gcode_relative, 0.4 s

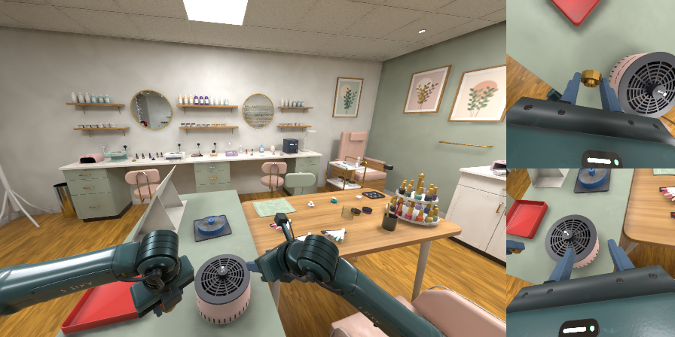R 499 -27 181, 62 46 -64, 59 -80 0, 60. L 427 199 127, 25 17 -95, 68 -74 5, 35. Base. Head -1 16. Camera 123 -1 555, 96 -1 -28, -2 -100 0

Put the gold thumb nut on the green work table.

T2 G91 G1 X-6.4 Y28.0 Z-32.2 A13.8 B-13.6 C-3.3 S0.2
